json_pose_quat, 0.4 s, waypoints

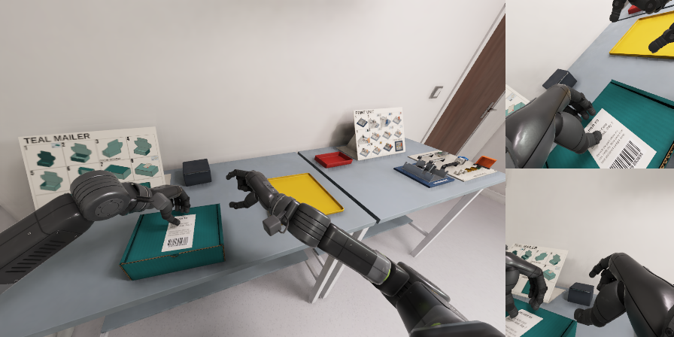R 479 -107 194, 60 61 -53, 70 -8 71, 41, tips 15 8 125, 15 85 125, 7 43 74, -10 41 66, -22 39 60. L 512 42 112, 2 -18 -98, -83 54 -12, 28, tips 15 -24 124, 21 -66 125, 4 -67 125, -13 -66 122, -27 -68 109. Base. Head -20 29. Camera 116 -32 505, 79 -30 -54, -34 -94 3
{"right": {"position": [0.479, -0.107, 0.194], "rotation": [0.047, 0.551, 0.678, 0.484], "gripper": 0.041, "thumb": [0.015, 0.008, 0.125], "index": [0.015, 0.085, 0.125], "middle": [0.007, 0.043, 0.074], "ring": [-0.010, 0.041, 0.066], "little": [-0.022, 0.039, 0.060]}, "left": {"position": [0.512, 0.042, 0.112], "rotation": [0.031, 0.473, -0.877, 0.084], "gripper": 0.028, "thumb": [0.015, -0.024, 0.124], "index": [0.021, -0.066, 0.125], "middle": [0.004, -0.067, 0.125], "ring": [-0.013, -0.066, 0.122], "little": [-0.027, -0.068, 0.109]}, "base": [0.000, 0.000, 0.000], "head": [-0.348, 0.502]}

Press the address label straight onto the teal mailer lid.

{"right": {"position": [0.478, -0.108, 0.194], "rotation": [0.048, 0.550, 0.679, 0.484], "thumb": [0.015, 0.009, 0.125], "ring": [-0.010, 0.040, 0.065], "little": [-0.021, 0.039, 0.060]}, "left": {"position": [0.505, 0.098, 0.178], "rotation": [0.031, 0.473, -0.877, 0.085], "gripper": 0.063, "thumb": [0.015, -0.008, 0.124], "index": [0.021, -0.086, 0.125], "middle": [0.004, -0.086, 0.125], "ring": [-0.013, -0.086, 0.122], "little": [-0.027, -0.088, 0.109]}}
